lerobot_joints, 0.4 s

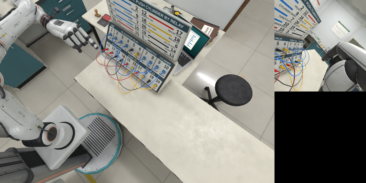R joints -41 19 86 -109 136 55, 551 141 327, 2 -50 -87, 35 -81 47, 94, tips 22 -12 176, 22 145 177, 9 62 105, -14 57 94, -30 56 85. Torso joints 474. Base. Camera 385 -414 892, 24 26 -93, 65 -76 -5
{"j1.pos": -41.3, "j2.pos": 18.9, "j3.pos": 86.4, "j4.pos": -109.3, "j5.pos": 136.2, "j6.pos": 55.2, "grip.pos": 69, "thumb_x.pos": 21.5, "thumb_y.pos": -11.9, "thumb_z.pos": 176.1, "index_x.pos": 21.6, "index_y.pos": 145.4, "index_z.pos": 177.2, "middle_x.pos": 9.2, "middle_y.pos": 62.0, "middle_z.pos": 105.1, "ring_x.pos": -14.3, "ring_y.pos": 57.2, "ring_z.pos": 93.7, "little_x.pos": -30.0, "little_y.pos": 55.8, "little_z.pos": 84.9, "t1.pos": 474.1, "forward.pos": 0.0, "left.pos": 0.0, "turn_left.pos": 0.0}

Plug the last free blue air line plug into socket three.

{"j1.pos": -42.8, "j2.pos": 12.9, "j3.pos": 90.3, "j4.pos": -109.6, "j5.pos": 141.5, "j6.pos": 52.3, "grip.pos": 73, "thumb_x.pos": 21.2, "thumb_y.pos": -16.1, "thumb_z.pos": 175.2, "index_x.pos": 21.1, "index_y.pos": 148.8, "index_z.pos": 176.4, "middle_x.pos": 8.4, "middle_y.pos": 61.3, "middle_z.pos": 104.6, "ring_x.pos": -14.4, "ring_y.pos": 56.6, "ring_z.pos": 93.6, "little_x.pos": -29.7, "little_y.pos": 55.8, "little_z.pos": 84.9, "t1.pos": 474.1, "forward.pos": 0.1, "left.pos": 0.1, "turn_left.pos": 0.0}
